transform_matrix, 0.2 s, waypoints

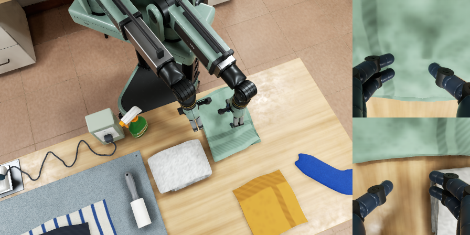R 354 405 981, 0 19 -98, 71 69 14, 50, tips 0 -34 146, 12 32 147, -12 33 147. L 256 540 923, 3 -2 -100, -74 -67 -1, 47, tips 0 33 145, 12 -31 147, -12 -31 147. Camera 700 507 2008, -30 -16 -94, -41 91 -2
right matrix: -0.700 0.714 0.002 0.354 0.701 0.687 0.194 0.405 0.137 0.137 -0.981 0.981; gripper: 0.050; thumb: 0.000 -0.034 0.146; index: 0.012 0.032 0.147; middle: -0.012 0.033 0.147
left matrix: 0.672 -0.740 0.030 0.256 -0.739 -0.673 -0.019 0.540 0.034 -0.009 -0.999 0.923; gripper: 0.047; thumb: 0.000 0.033 0.145; index: 0.012 -0.031 0.147; middle: -0.012 -0.031 0.147

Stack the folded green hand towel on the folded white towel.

right matrix: -0.700 0.714 0.002 0.355 0.701 0.687 0.194 0.405 0.137 0.137 -0.981 0.974; index: 0.012 0.033 0.147
left matrix: 0.673 -0.739 0.030 0.255 -0.739 -0.673 -0.019 0.540 0.034 -0.009 -0.999 0.917; gripper: 0.050; thumb: 0.000 0.034 0.146; index: 0.012 -0.033 0.147; middle: -0.012 -0.033 0.147
